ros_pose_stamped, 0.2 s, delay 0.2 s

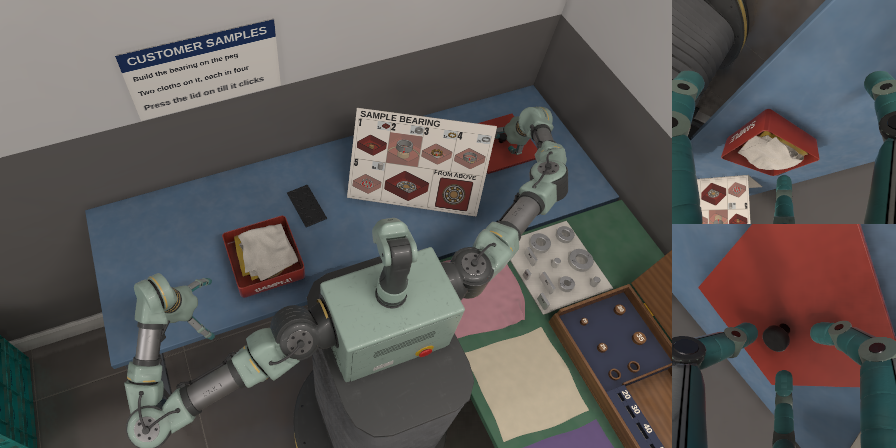R 565 -695 64, 46 -12 -88, -39 86 -33, 54, tips 0 -35 147, 30 18 147, -30 17 147. L 259 431 166, 20 -22 -95, 27 95 -17, 142, tips 0 82 147, 71 -41 147, -71 -41 147. Base. Camera -449 309 1560, 50 -19 -84, -35 -94 1
right_pose: {position: {x: 0.5646, y: -0.6953, z: 0.0639}, orientation: {x: -0.235, y: 0.940, z: -0.120, w: 0.215}}
right_gripper: {position: 0.0538}
right_thumb: {thumb_x: 0.0000, thumb_y: -0.0349, thumb_z: 0.1467}
right_index: {index_x: 0.0303, index_y: 0.0176, index_z: 0.1469}
right_middle: {middle_x: -0.0302, middle_y: 0.0174, middle_z: 0.1470}
left_pose: {position: {x: 0.2595, y: 0.4312, z: 0.1658}, orientation: {x: 0.128, y: 0.980, z: -0.100, w: 0.116}}
left_gripper: {position: 0.1421}
left_thumb: {thumb_x: 0.0000, thumb_y: 0.0818, thumb_z: 0.1466}
left_index: {index_x: 0.0708, index_y: -0.0407, index_z: 0.1470}
left_middle: {middle_x: -0.0708, middle_y: -0.0406, middle_z: 0.1470}
base: {forward: 0.0000, left: 0.0000, turn_left: 0.000}

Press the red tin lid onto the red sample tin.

right_pose: {position: {x: 0.5743, y: -0.6963, z: 0.0562}, orientation: {x: -0.191, y: 0.951, z: -0.111, w: 0.217}}
right_gripper: {position: 0.0501}
right_thumb: {thumb_x: 0.0000, thumb_y: -0.0335, thumb_z: 0.1455}
right_index: {index_x: 0.0287, index_y: 0.0171, index_z: 0.1461}
right_middle: {middle_x: -0.0287, middle_y: 0.0169, middle_z: 0.1462}
left_pose: {position: {x: 0.2596, y: 0.4311, z: 0.1658}, orientation: {x: 0.128, y: 0.980, z: -0.100, w: 0.116}}
left_thumb: {thumb_x: 0.0000, thumb_y: 0.0815, thumb_z: 0.1467}
left_index: {index_x: 0.0702, index_y: -0.0406, index_z: 0.1471}
left_middle: {middle_x: -0.0702, middle_y: -0.0406, middle_z: 0.1471}
base: {forward: 0.0000, left: -0.0001, turn_left: 0.000}
